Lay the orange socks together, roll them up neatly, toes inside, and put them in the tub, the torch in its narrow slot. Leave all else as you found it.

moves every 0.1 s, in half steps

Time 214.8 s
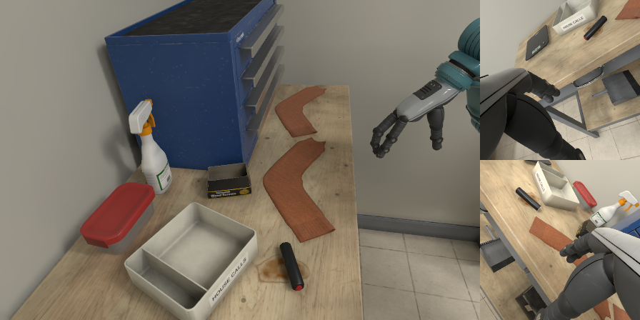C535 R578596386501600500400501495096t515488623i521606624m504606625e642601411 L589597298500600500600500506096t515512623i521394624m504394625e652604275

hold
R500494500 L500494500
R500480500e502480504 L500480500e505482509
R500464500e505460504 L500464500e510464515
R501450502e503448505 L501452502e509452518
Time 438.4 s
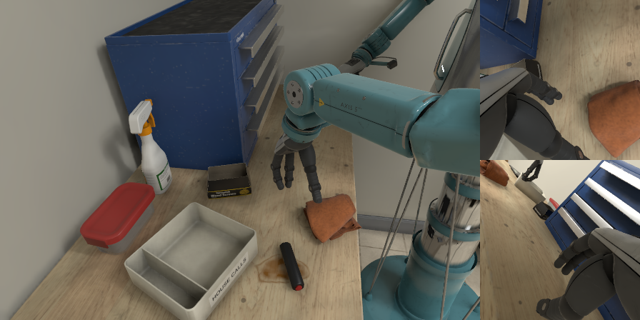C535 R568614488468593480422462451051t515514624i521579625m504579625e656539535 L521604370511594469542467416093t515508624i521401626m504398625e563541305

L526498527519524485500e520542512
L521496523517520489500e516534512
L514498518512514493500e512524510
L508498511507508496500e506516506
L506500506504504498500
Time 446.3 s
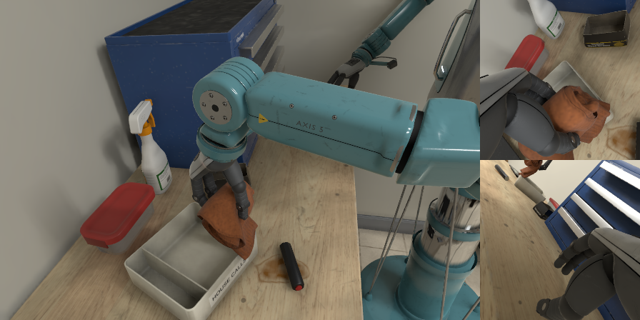C535 R568614488468593480421462451051t515514624i521579625m504579625e656539535 L488591344524596484579471446033t515477624i521430626m504429625e559543308

L477500478498492501500
L484500483500494500500
L492500493500496500500
L499500498
hold
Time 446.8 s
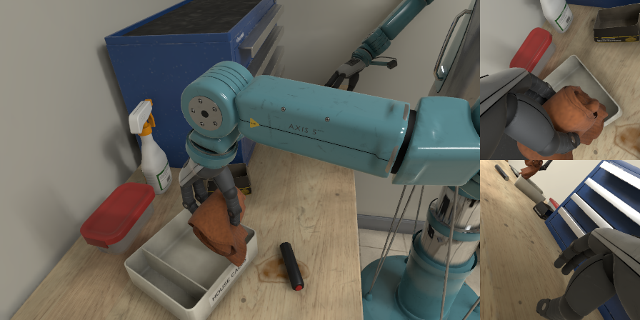C535 R568614488468593480421462451051t515514624i521579625m504579625e656539535 L485591341525596484581471449033t515477624i521430626m504429625e558542309

hold
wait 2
L494500506
L487502509
L482500509
L482502509
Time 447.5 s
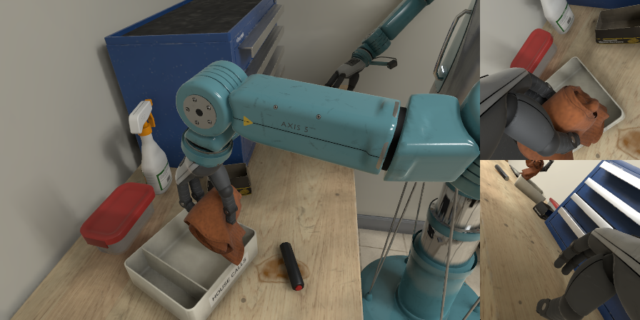C535 R568614488468593480421462451051t515514624i521579625m504579625e656539535 L483591342525596484581471449033t515477624i521430626m504429625e555542310

L482502512500502500500
L480504513
L480510513501500502500
L483516511
L489522508502500504500
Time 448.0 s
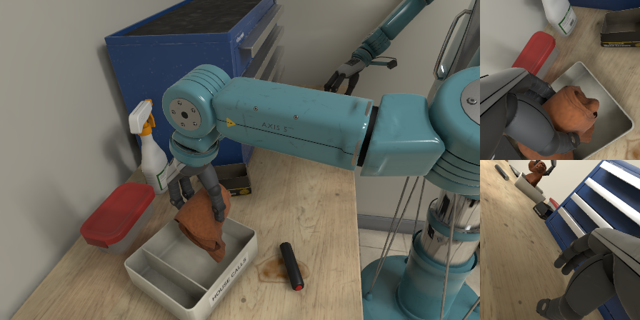C535 R568614488468593480421462451051t515514624i521579625m504579625e656539535 L478593345524596484581471449033t515477624i521430626m504429625e551543314

L492524506
L496530505
L495530503501500502500
L495530503502500504500
L495530503
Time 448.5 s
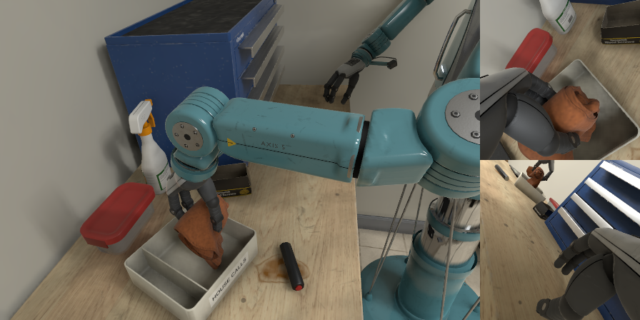C535 R568614488468593480421462451051t515514624i521579625m504579625e656539535 L476600347522596486581473448033t515477624i521430626m504429625e551547316

L496530505502500504500
L494530506503500505500
L494530506504500507500
L493528504504500507500
L493528504504500507500
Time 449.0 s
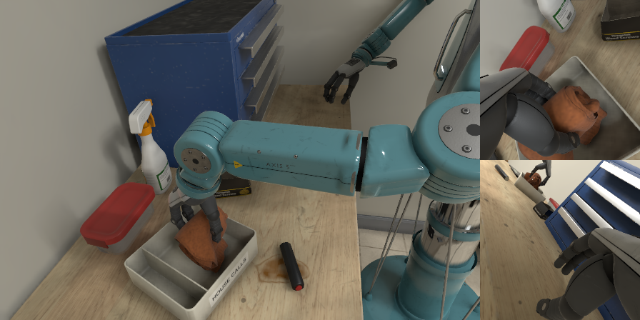C535 R568614488468593480421462451051t515514624i521579625m504579625e656539535 L475608348518598488582478448033t515477624i521430626m504429625e552551319

L493528504504500507500
L494528506504500507500
L493526504504500507500
L495524503505500509500
L496524505506500508500
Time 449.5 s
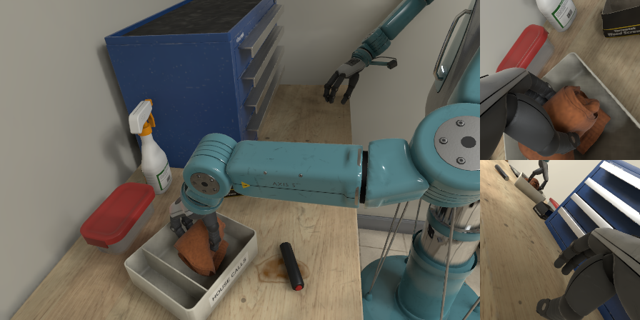C535 R568614488468593480421462451051t515514624i521579625m504579625e656539535 L473615349512599492584486447033t515477624i521430626m504429625e554555320

L497524504506500506500
L495522503504500507500
L495520503504500507500
L496516502503500505500
L499510503
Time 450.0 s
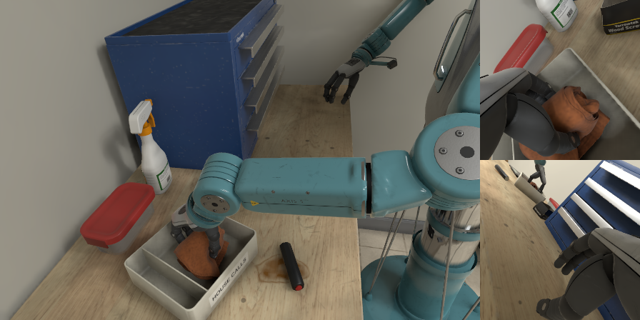C535 R568614488468593480421462451051t515514624i521579625m504579625e656539535 L472621350506600496584493446033t515477624i521430626m504429625e556558322

hold
hold
hold
hold
L498492501497500495500
L498484501494500489500
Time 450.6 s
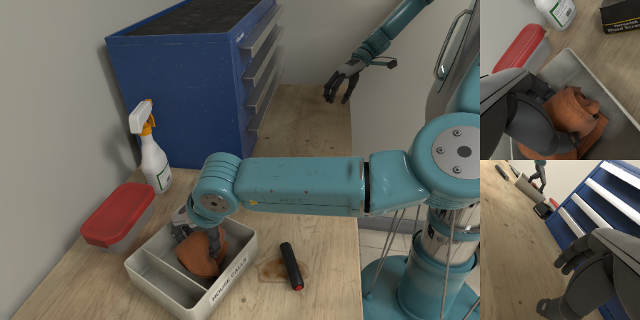C535 R568614488468593480421462451051t515514624i521579625m504579625e656539535 L471620350508600495584490447033t515477624i521430626m504429625e555558322

L496476502492500486500
L497476504491500484500
L496474502491500487500
L496478502492500489500
L498486501
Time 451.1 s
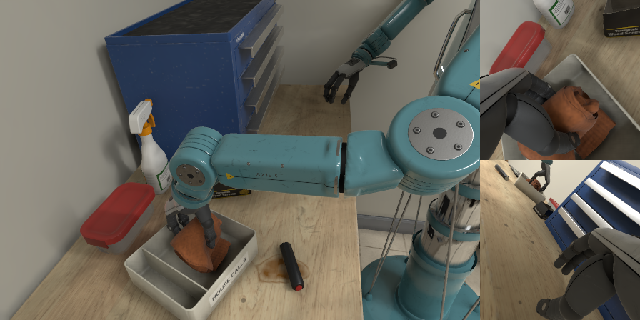C535 R568614488468593480421462451051t515514624i521579625m504579625e656539535 L471614351520597488582477448033t515477624i521430626m504429625e549554325

hold
hold
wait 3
L500490500498500496500
L500480500496500493500
L498472501495498491500
